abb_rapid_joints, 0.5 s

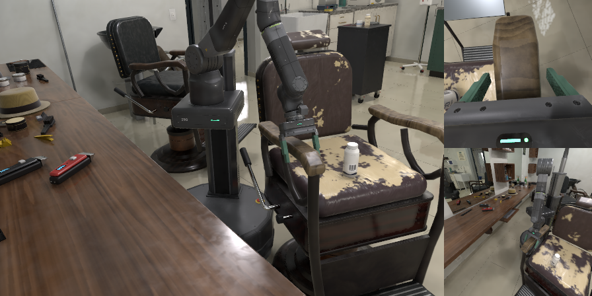R joints -53 55 94 118 -13 84, 376 403 141, 41 21 -89, 47 -88 0, 100. Torso joints 430. Camera 1475 398 674, -88 -22 -41, -21 98 -6
MoveAbsJ [-53.4,54.5,94.0,118.3,-13.1,84.0], vmax, fine, tool0;
g_MoveTo 100.2;
Set_torso [430.0];

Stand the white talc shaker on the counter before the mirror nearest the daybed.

MoveAbsJ [-53.0,51.0,96.2,124.0,-13.4,77.4], vmax, fine, tool0;
